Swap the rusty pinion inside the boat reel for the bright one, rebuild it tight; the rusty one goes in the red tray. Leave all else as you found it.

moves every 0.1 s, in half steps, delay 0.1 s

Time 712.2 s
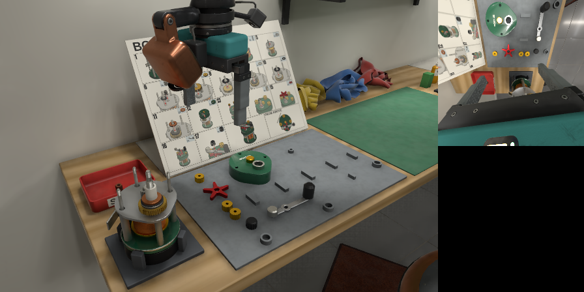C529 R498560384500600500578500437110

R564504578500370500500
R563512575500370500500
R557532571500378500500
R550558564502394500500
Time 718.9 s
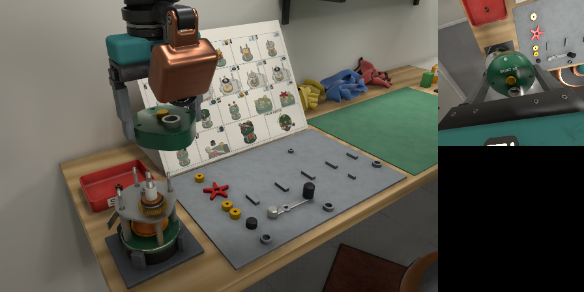C529 R476556357500600500584500554091

R468520461
R483524482
R492522495
hold
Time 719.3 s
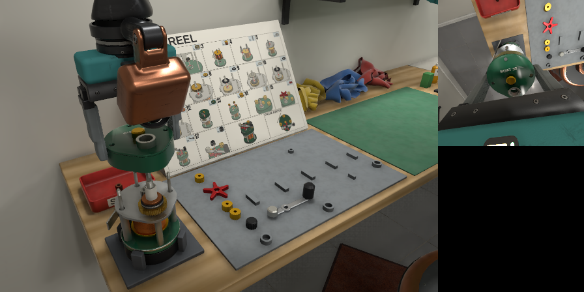C529 R471559352500600500584500554091

R502504501
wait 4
R503500502
hold
hold
R503512502
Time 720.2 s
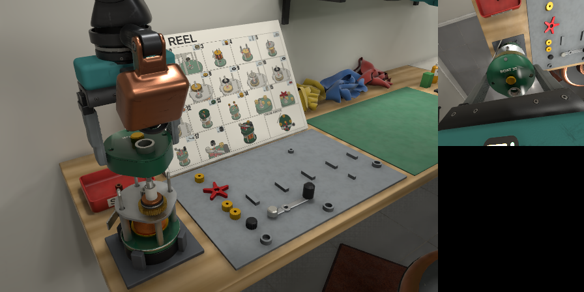C529 R471560352499600500584500554091

R504526500
R503540502
R502546501
R501548503500502500500
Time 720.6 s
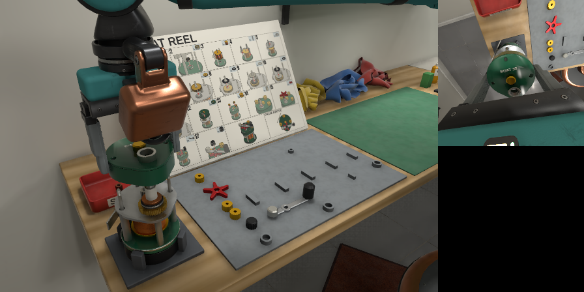C529 R471564352499600500584500554091

R499544502
R501536503
R502528501
R503522499
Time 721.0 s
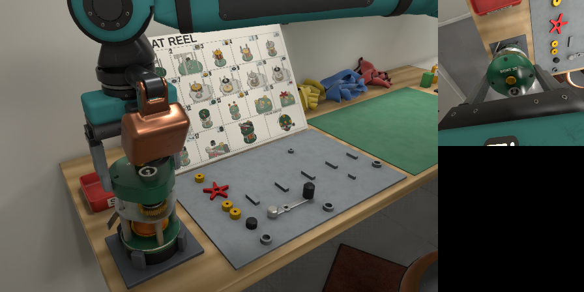C529 R471571352500600500585500553091

R504518500
R503516502
R503516502
hold
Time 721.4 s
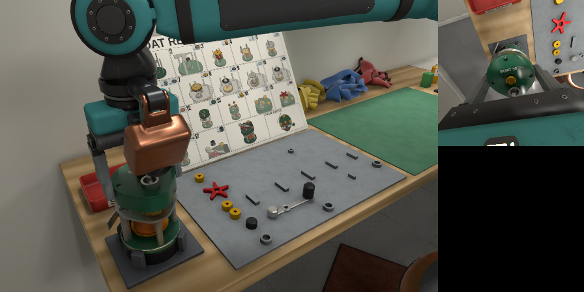C529 R471575352500600500585500553091

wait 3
R502504501
R500508500
R502512501
R502516501
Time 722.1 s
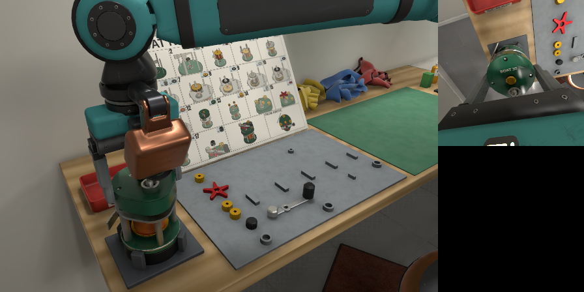C529 R471576352500600500585500553091

R503512502
R503510502
hold
R502504501
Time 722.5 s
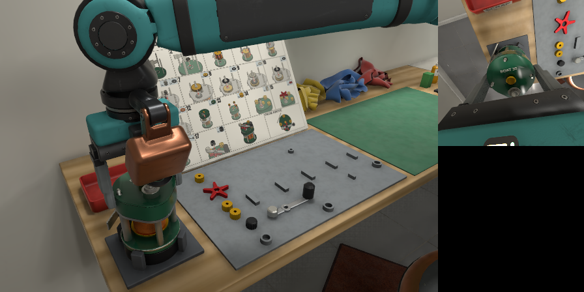C529 R471578352500600500585500553091

hold
hold
R502504501500500500517
hold
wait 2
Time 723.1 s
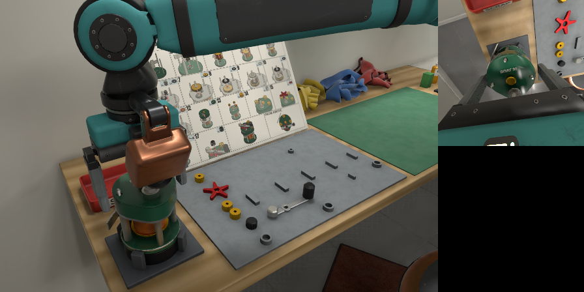C529 R471579352500600500585500553108

hold
hold
R503484502
R504462500
R504432500
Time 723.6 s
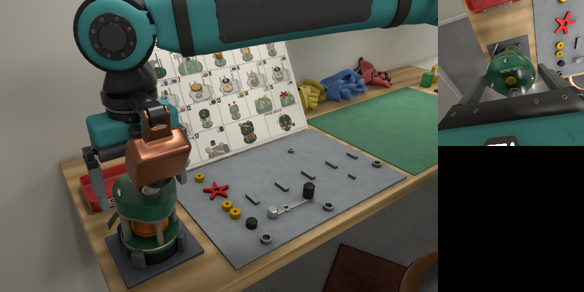C529 R471578352500600500585500553108

R506410499500500500494
R506410506
R508424514500500500479
R515448536
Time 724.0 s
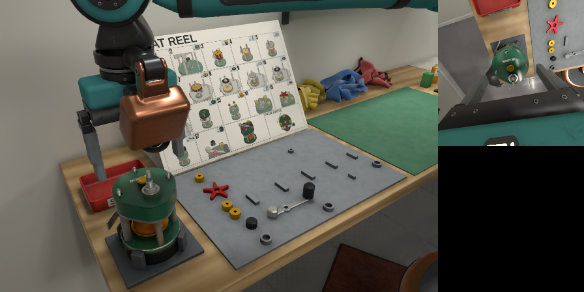C529 R471564352500600500585500553092

R523470557500500500462
R535486588
R542494614500500500470
R549498630
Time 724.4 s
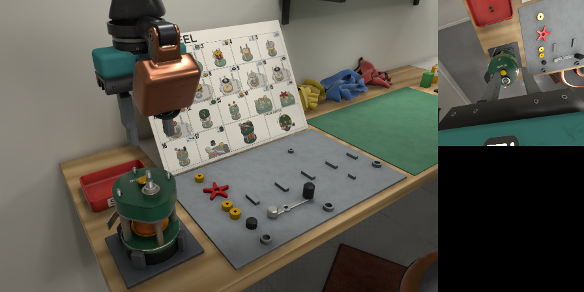C529 R476559365500600500585500553030

R550502638
R550518631502498501500
R546538619
R542562595
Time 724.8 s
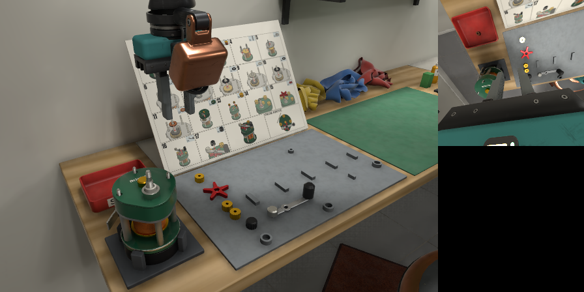C529 R483561386499600500584501554030

R535584575
R525606549
R515620529
R509620513
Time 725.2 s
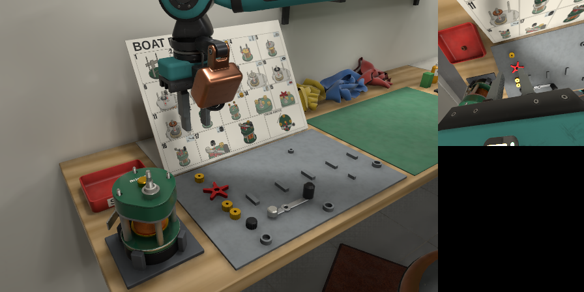C529 R487574395499600500584500554030

R504610505
R502588504
R501566503
R501540503
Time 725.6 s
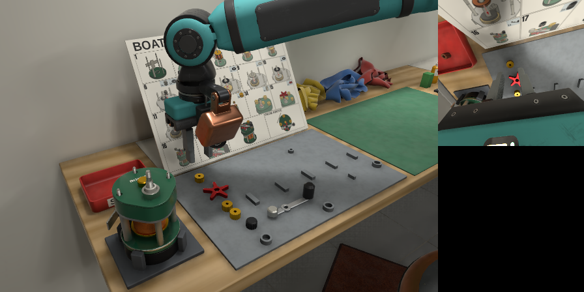C529 R488592396499600501584500554030

hold
hold
hold
hold
R500514500
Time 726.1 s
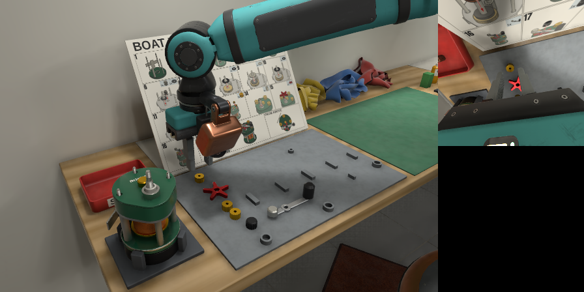C529 R488595397499600501584500554030

R501524498500500500503
R500534500
R502534501500500500495
R502534501
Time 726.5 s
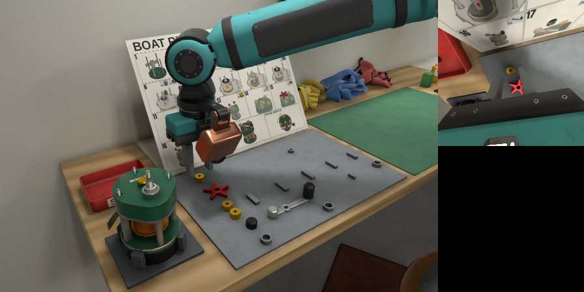C529 R487599397499600501584500554033

R502530501
hold
hold
hold
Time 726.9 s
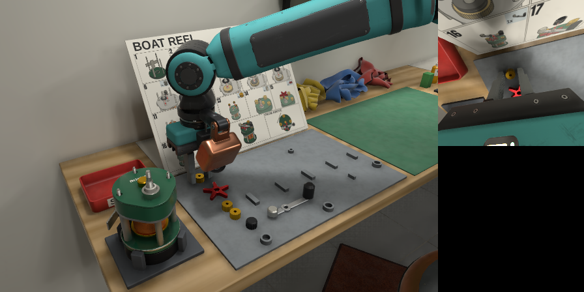C529 R487603397500600501584500554028

hold
hold
hold
R502502501500500500486
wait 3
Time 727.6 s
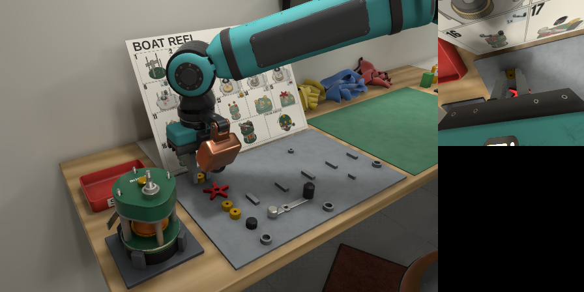C529 R487603397500600501584500554019

R502494501500500500495
R502482501
R502470501
R502466501
R503472499
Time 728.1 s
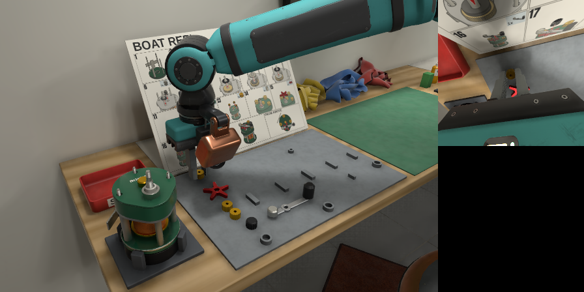C529 R487599397500600501584500554018

hold
hold
hold
hold
R504484500
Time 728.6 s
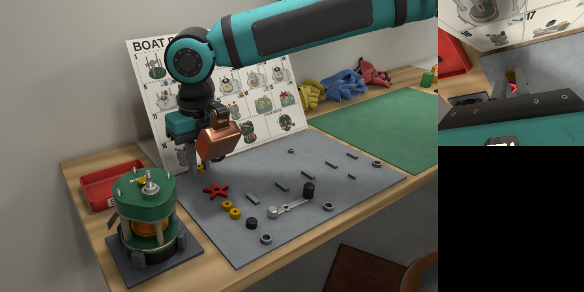C529 R487598397500600501584500554018

R504462500
R504428500
R503400499
R497376493500496500500
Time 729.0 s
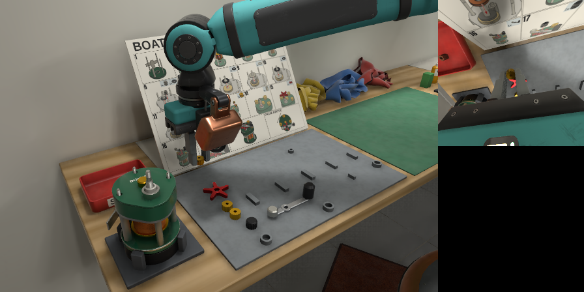C529 R488588397500600501584500554018

R490364486500492500500
R482372472500482500500
R476390457500470500500
R463418430500454500500
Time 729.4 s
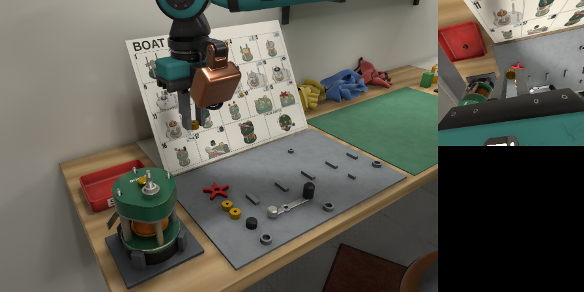C529 R486569394499600501581500559018

R454444409500440500500
R443472392500428500500
R439490384500422500500
R437498387498422501500
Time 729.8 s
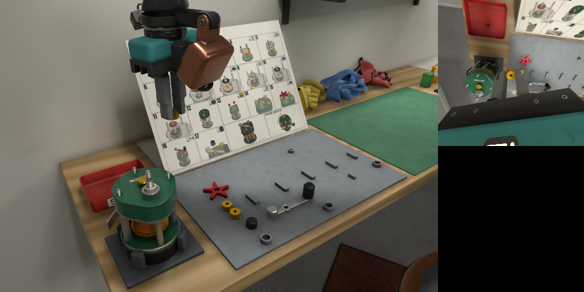C529 R476560377500600501552500586018

R442500397498430501500
R453508418498446501500
R469518441498462501500
R483534465500478500500
